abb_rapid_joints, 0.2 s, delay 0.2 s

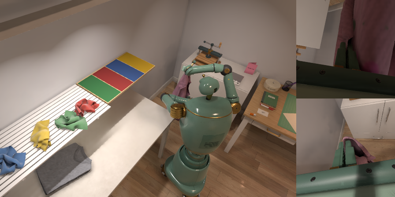R joints 160 -8 -111 88 127 -103 148, 538 38 1153, 76 -29 -58, -44 -89 -13, 3. L joints 81 7 -105 104 51 -121 -31, 534 -12 769, 82 7 -56, -8 100 0, 3. Torso joints 205. Base. Camera -927 742 2302, 69 -17 -70, -16 -98 8
T_ROB_R: MoveAbsJ [160.2,-7.8,-110.9,87.7,127.3,-103.5,148.1], vmax, fine, tool0;
T_ROB_R: g_MoveTo 2.8;
T_ROB_L: MoveAbsJ [81.3,7.4,-104.6,103.9,51.2,-120.7,-30.8], vmax, fine, tool0;
T_ROB_L: g_MoveTo 2.9;
Set_torso [204.5];
Set_base [0.0,0.0,0.0];

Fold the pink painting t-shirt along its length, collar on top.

T_ROB_R: MoveAbsJ [160.2,-7.8,-111.0,87.7,127.2,-103.5,148.2], vmax, fine, tool0;
T_ROB_R: g_MoveTo 4.4;
T_ROB_L: MoveAbsJ [88.4,5.2,-111.7,103.9,56.5,-117.5,-24.9], vmax, fine, tool0;
T_ROB_L: g_MoveTo 5.2;
Set_base [-0.1,0.0,0.0];
